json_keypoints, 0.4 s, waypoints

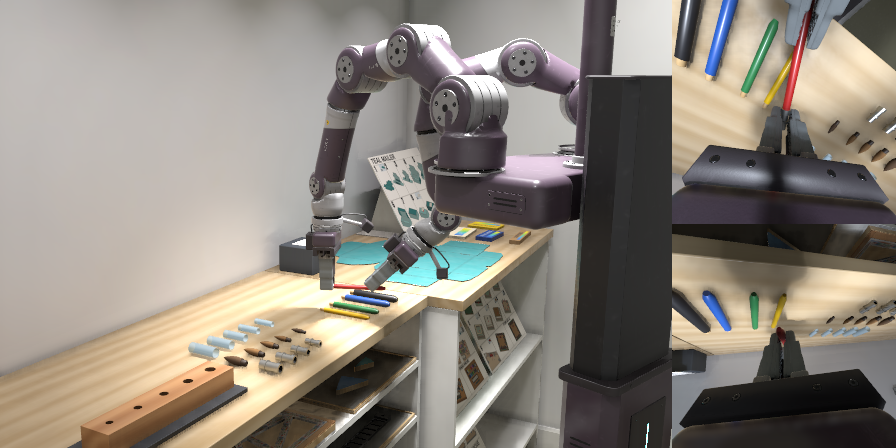R 394 93 944, 54 46 -71, -65 76 0, 8. L 471 158 939, 0 0 -100, -64 77 0, 12. Base. Camera -739 1174 1396, 74 -64 -20, -65 -76 0
{"right": {"points": [329.2, 37.8, 1029.1, 402.7, 81.9, 943.9, 384.5, 103.3, 944.0]}, "left": {"points": [470.6, 158.1, 1058.7, 460.1, 170.3, 938.7, 481.0, 145.5, 938.7]}, "base": [0.0, 0.0, 0.000]}

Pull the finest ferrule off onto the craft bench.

{"right": {"points": [329.0, 37.7, 1029.1, 400.2, 84.4, 944.0, 387.3, 99.8, 944.0]}, "left": {"points": [475.0, 161.3, 1058.6, 465.6, 172.2, 938.6, 484.1, 150.2, 938.6]}, "base": [-0.1, 0.1, 0.000]}
